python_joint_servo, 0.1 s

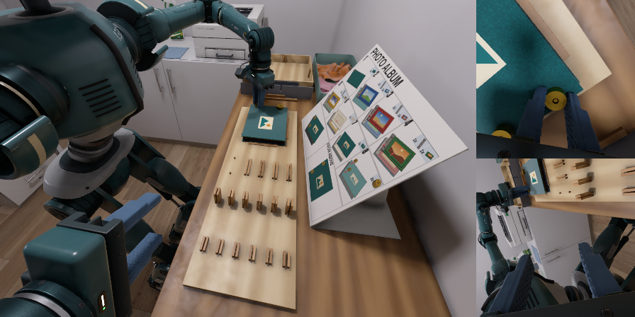R joints 124 95 -116 114 -31 77 16, 333 -277 1064, 0 89 -47, 0 -47 -89, 51. L joints 99 68 -105 115 -90 82 86, 401 308 902, 0 0 -100, -63 78 0, 22. Torso joints 360. Base. Camera 476 -388 1316, -15 69 -71, 98 20 -2
right.servo_j([2.158, 1.665, -2.032, 1.986, -0.537, 1.345, 0.278])
right.gripper.move(0.051)
left.servo_j([1.727, 1.193, -1.836, 2.014, -1.571, 1.436, 1.494])
left.gripper.move(0.022)
torso.move(0.360)
base.move(0.000, 0.000, 0.000)

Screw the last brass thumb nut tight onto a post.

right.servo_j([2.155, 1.665, -2.035, 1.986, -0.538, 1.342, 0.272])
left.servo_j([1.725, 1.192, -1.844, 2.012, -1.574, 1.428, 1.031])
left.gripper.move(0.015)
torso.move(0.361)
